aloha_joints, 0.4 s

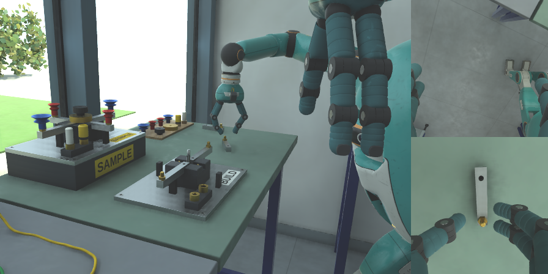R joints 107 93 -79 117 100 -81 39, 453 -313 880, 1 1 -100, 99 16 1, 32, tips 0 -25 145, 12 24 147, -12 24 147. L joints 45 129 -9 95 127 -98 101, 392 465 1088, 0 0 -100, 0 -100 0, 126, tips 0 75 145, 12 -74 147, -12 -74 147. Torso joints 386. Base. Camera 497 790 1150, 2 -96 -26, -100 -3 3
[0.785, 2.251, -0.149, 1.652, 2.221, -1.702, 1.764, 1.00, 0.000, 0.075, 0.145, 0.012, -0.074, 0.147, -0.012, -0.074, 0.147, 1.862, 1.618, -1.383, 2.043, 1.740, -1.414, 0.684, 0.25, 0.000, -0.025, 0.145, 0.012, 0.024, 0.147, -0.012, 0.024, 0.147, 0.386, 0.000, 0.000, 0.000]

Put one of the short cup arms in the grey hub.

[0.783, 2.251, -0.148, 1.652, 2.221, -1.702, 1.764, 1.00, 0.000, 0.075, 0.145, 0.012, -0.074, 0.147, -0.012, -0.074, 0.147, 1.852, 1.605, -1.389, 2.041, 1.721, -1.408, 0.694, 0.25, 0.000, -0.025, 0.145, 0.012, 0.023, 0.147, -0.012, 0.023, 0.147, 0.386, 0.000, 0.000, 0.000]
